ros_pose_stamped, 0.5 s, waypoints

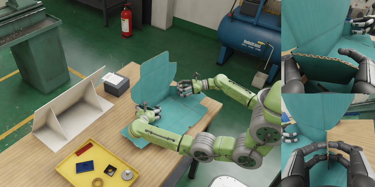R 602 -115 50, 76 59 -26, 58 -80 -14, 0, tips 18 -8 130, 18 6 131, -18 6 130, -18 -8 130. L 635 95 36, 36 -86 -37, -91 -41 7, 44, tips 18 30 131, 18 -30 131, -18 -31 131, -18 31 131. Base. Camera 74 871 1018, 47 -57 -67, -77 -63 0
right_pose: {position: {x: 0.6023, y: -0.1154, z: 0.0503}, orientation: {x: -0.766, y: -0.201, z: -0.561, w: 0.240}}
right_gripper: {position: 0.0000}
right_thumb: {thumb_x: 0.0179, thumb_y: -0.0079, thumb_z: 0.1305}
right_index: {index_x: 0.0184, index_y: 0.0058, index_z: 0.1306}
right_middle: {middle_x: -0.0184, middle_y: 0.0063, middle_z: 0.1302}
right_ring: {ring_x: -0.0184, ring_y: -0.0080, ring_z: 0.1302}
left_pose: {position: {x: 0.6349, y: 0.0952, z: 0.0359}, orientation: {x: 0.703, y: -0.434, z: 0.456, w: 0.330}}
left_gripper: {position: 0.0444}
left_thumb: {thumb_x: 0.0184, thumb_y: 0.0301, thumb_z: 0.1307}
left_index: {index_x: 0.0184, index_y: -0.0302, index_z: 0.1310}
left_middle: {middle_x: -0.0184, middle_y: -0.0305, middle_z: 0.1309}
left_ring: {ring_x: -0.0184, ring_y: 0.0305, ring_z: 0.1308}
base: {forward: 0.0000, left: 0.0000, turn_left: 0.000}

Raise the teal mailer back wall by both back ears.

right_pose: {position: {x: 0.6086, y: -0.1385, z: 0.0491}, orientation: {x: -0.754, y: -0.270, z: -0.549, w: 0.240}}
right_thumb: {thumb_x: 0.0183, thumb_y: 0.0052, thumb_z: 0.1199}
right_index: {index_x: 0.0184, index_y: -0.0148, index_z: 0.1143}
right_middle: {middle_x: -0.0184, middle_y: -0.0156, middle_z: 0.1149}
right_ring: {ring_x: -0.0184, ring_y: 0.0145, ring_z: 0.1137}
left_pose: {position: {x: 0.6351, y: 0.0950, z: 0.0361}, orientation: {x: 0.703, y: -0.435, z: 0.456, w: 0.329}}
left_gripper: {position: 0.0436}
left_thumb: {thumb_x: 0.0184, thumb_y: 0.0301, thumb_z: 0.1308}
left_index: {index_x: 0.0184, index_y: -0.0298, index_z: 0.1311}
left_middle: {middle_x: -0.0184, middle_y: -0.0298, middle_z: 0.1307}
left_ring: {ring_x: -0.0184, ring_y: 0.0304, ring_z: 0.1309}
